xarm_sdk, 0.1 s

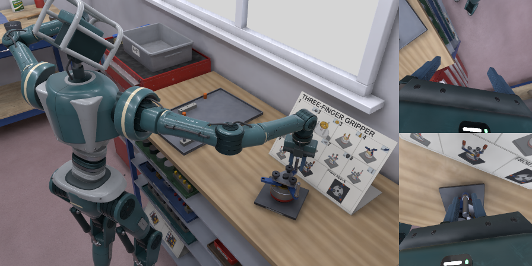R 299 -716 111, 0 0 -100, 8 -100 0, 29. L 330 248 297, 0 0 -100, -42 91 0, 110. Base. Camera -762 -862 1023, 71 37 -60, 45 -89 -1
right.set_servo_cartesian([299.2, -716.2, 111.0, -179.9, 0.0, 4.5])
right.set_gripper_position(223)
left.set_servo_cartesian([330.4, 248.5, 297.1, -179.9, 0.2, -155.0])
left.set_gripper_position(850)
base.move(0.0, 0.0, 0.0)

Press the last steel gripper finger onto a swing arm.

right.set_servo_cartesian([299.3, -716.1, 111.6, -179.9, 0.0, 4.6])
right.set_gripper_position(232)
left.set_servo_cartesian([330.4, 248.5, 297.0, -179.9, 0.2, -155.0])
base.move(0.1, 0.1, 0.0)
